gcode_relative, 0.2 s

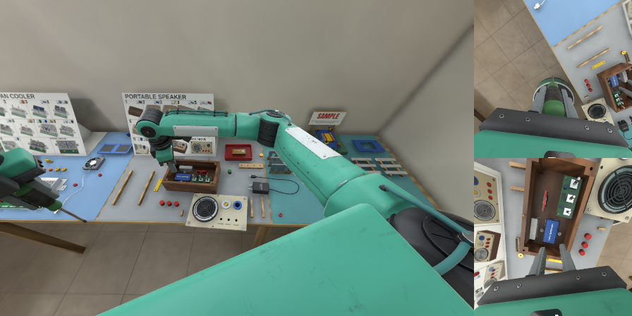R 585 79 114, 0 -1 -100, -100 4 0, 28. L 446 344 271, 3 2 -100, 45 -89 -1, 29. Base. Head -20 49. Camera 129 -25 614, 62 -23 -75, -34 -94 0

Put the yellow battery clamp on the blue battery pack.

T1 G91 G1 X3.6 Y20.3 Z0.8 A-0.2 B-0.3 C14.8 S28.1
T2 G91 G1 X0.0 Y0.0 Z0.0 A0.0 B0.0 C0.0 S0.0
